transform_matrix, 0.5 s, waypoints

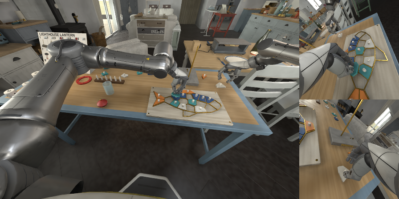R 765 -420 54, 5 6 -100, 67 73 8, 35, tips 14 25 134, 25 76 135, 7 76 135, -11 44 71. L 583 -92 69, -5 3 -100, -47 88 5, 2, tips 17 -39 134, 26 -57 135, 7 -58 136, -11 -47 60. Base. Head 7 45. Camera 137 7 442, 69 9 -72, 13 -99 0
right matrix: -0.737 0.674 0.045 0.765 0.676 0.735 0.061 -0.420 0.008 0.075 -0.997 0.054; gripper: 0.035; thumb: 0.014 0.025 0.134; index: 0.025 0.076 0.135; middle: 0.007 0.076 0.135; ring: -0.011 0.044 0.071
left matrix: -0.881 -0.470 -0.050 0.583 -0.472 0.881 0.025 -0.092 0.033 0.046 -0.998 0.069; gripper: 0.002; thumb: 0.017 -0.039 0.134; index: 0.026 -0.057 0.135; middle: 0.007 -0.058 0.136; ring: -0.011 -0.047 0.060
base: 0.000 0.000 0.000
head: 0.126 0.792

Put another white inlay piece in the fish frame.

right matrix: -0.735 0.676 0.049 0.777 0.678 0.733 0.051 -0.432 -0.001 0.071 -0.997 0.033; gripper: 0.036; ring: -0.011 0.044 0.070
left matrix: -0.933 -0.354 -0.058 0.571 -0.356 0.934 0.024 -0.142 0.046 0.043 -0.998 0.054; gripper: 0.000; thumb: 0.016 -0.049 0.130; index: 0.024 -0.053 0.133; middle: 0.006 -0.052 0.133; ring: -0.011 -0.046 0.060
